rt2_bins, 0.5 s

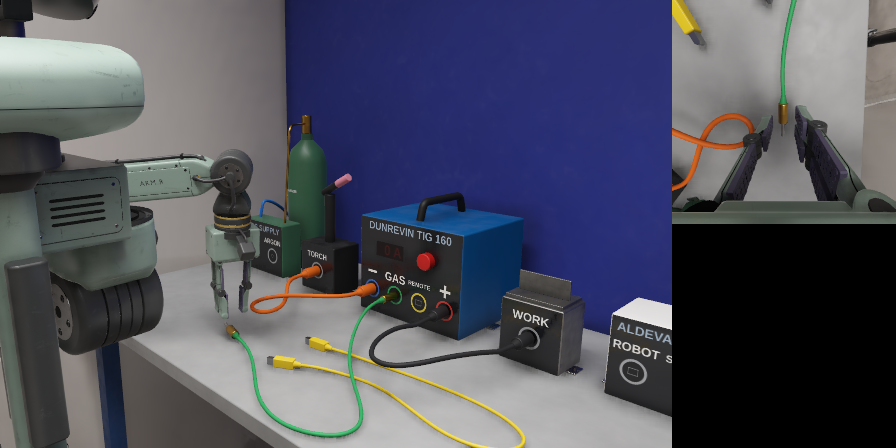R 527 174 68, 2 9 -100, -96 27 1, 28. Base. Camera -45 -698 450, 67 71 -22, 72 -69 0

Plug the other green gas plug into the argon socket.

0 128 128 96 129 127 125 195 128 128 128
